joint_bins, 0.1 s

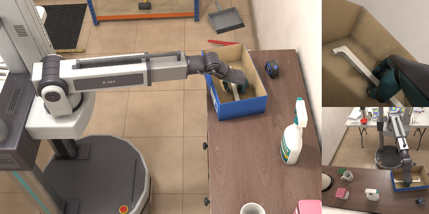R joints -11 84 119 4 -48 -8, 738 153 19, 0 -1 -100, 96 28 0, 37, tips 15 22 122, 21 74 123, 4 74 123, -12 74 119, -28 76 108. Torso joints 578. Camera 582 -917 1278, -10 61 -79, 99 5 -9

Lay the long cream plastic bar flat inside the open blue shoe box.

128 128 128 128 128 128 105 129 127 128 128 128 128 128 128 128 128 128 128 128 128 128 128
